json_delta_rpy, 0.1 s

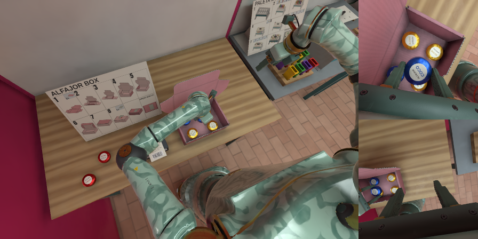R 462 -258 1141, 21 0 -98, 0 -100 0, 66. L 432 -2 920, 7 -28 -96, -98 -22 0, 55. Base. Camera 212 239 1636, 32 -17 -93, -39 -92 3

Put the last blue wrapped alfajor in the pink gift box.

{"left": {"position": {"x": 1.3, "y": -0.1, "z": -15.8}, "grip": 0.47}}
